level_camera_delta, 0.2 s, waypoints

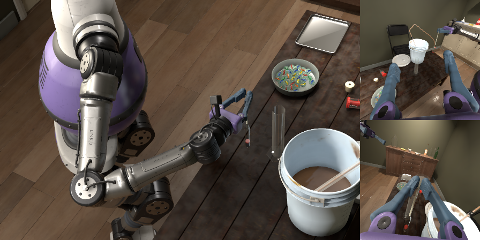R 46 1234 1141, 56 1 83, 83 0 -56, 4. L 1 1200 1611, 41 18 -89, -82 -35 -45, 100. Camera 1710, -8 75 65, 99 11 0

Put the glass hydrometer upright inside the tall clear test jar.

R520480530501501500496 L500500500
